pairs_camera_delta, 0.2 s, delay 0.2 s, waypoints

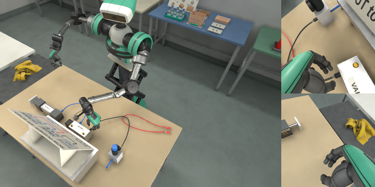R -672 -230 1484, 29 81 50, -95 21 22, 25, tips 15 27 124, 24 67 125, 6 67 125, -10 40 66, -22 40 59. L -342 229 1263, -38 54 76, -83 -55 -3, 25, tips 15 -27 125, 24 -67 126, 6 -67 126, -10 -39 64, -22 -40 57. Base. Camera 1184, 4 -67 -74

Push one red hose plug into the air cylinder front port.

R: position x=+1 y=+0 z=+1 rotation rx=+0.1 ry=+0.3 rz=+0.4 grip=-1 thumb thumb_x=+0 thumb_y=+0 thumb_z=+0 index index_x=+0 index_y=+0 index_z=+0 middle middle_x=+0 middle_y=+1 middle_z=+1 ring ring_x=+0 ring_y=+0 ring_z=+0 little little_x=+1 little_y=+0 little_z=-1 | L: position x=+34 y=-52 z=-1 rotation rx=+0.3 ry=+0.3 rz=+0.0 thumb thumb_x=+0 thumb_y=-1 thumb_z=+0 index index_x=+0 index_y=+0 index_z=+0 middle middle_x=+0 middle_y=+0 middle_z=+0 ring ring_x=+0 ring_y=+0 ring_z=+1 little little_x=+0 little_y=+0 little_z=+2 | base forward=+0 left=+0 turn_left=+0.0
